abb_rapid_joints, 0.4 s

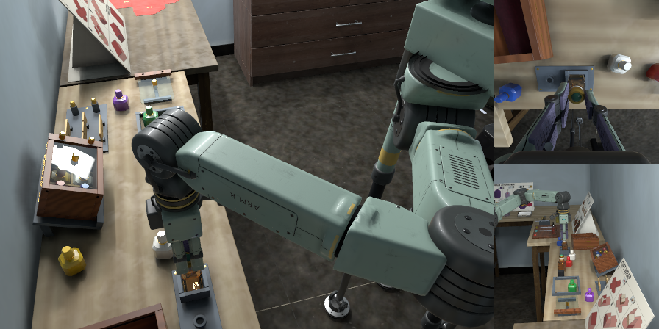R joints -48 102 83 110 77 93 134, 681 -67 114, 0 0 -100, -29 -96 0, 25. Torso joints 618. Camera 804 322 699, -38 -62 -69, -85 52 0
MoveAbsJ [-47.9,101.5,82.5,109.9,76.5,93.0,133.9], vmax, fine, tool0;
g_MoveTo 25.4;
Set_torso [617.9];

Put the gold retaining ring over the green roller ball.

MoveAbsJ [-47.9,101.4,82.6,110.0,76.7,93.0,133.9], vmax, fine, tool0;
g_MoveTo 39.6;
